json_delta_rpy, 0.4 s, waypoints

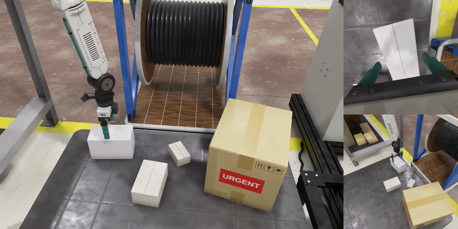R 533 -273 296, 0 0 -100, -99 -11 0, 110. Camera 1382 76 1049, -78 -8 -62, -10 99 0

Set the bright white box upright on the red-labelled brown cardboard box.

{"arm": {"position": {"x": 3.0, "y": 2.4, "z": -67.1}, "rotation": {"roll": 0.0, "pitch": 0.0, "yaw": -0.4}}}
